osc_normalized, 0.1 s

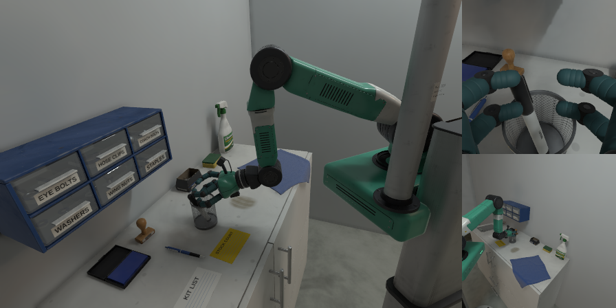R 324 539 126, 42 86 -28, 90 -44 0, 33, tips 18 -24 130, 18 25 131, -18 25 130, -18 -25 130. Camera -397 626 598, 86 -26 -44, -33 -94 -9

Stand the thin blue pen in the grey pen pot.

[-0.035, -0.054, 0.074, -0.014, 0.007, 0.000, 0.47, 0.000, 0.000, 0.000, 0.000, 0.000, 0.000, 0.000, 0.000, 0.000, 0.000, 0.000, 0.000]
